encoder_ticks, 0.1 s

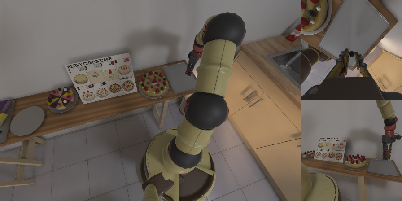R joints 45 23 29 80 0 48 -72, 478 -445 110, 1 -1 -100, 46 -89 1, 21. Torso joints 250. Base. Camera 33 154 865, 43 -24 -87, -49 -87 0
2559,2305,2383,2953,2050,2590,1225,21,250,0,0,2048

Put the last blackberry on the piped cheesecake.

2558,2306,2377,2948,2048,2607,1213,17,250,0,0,2048
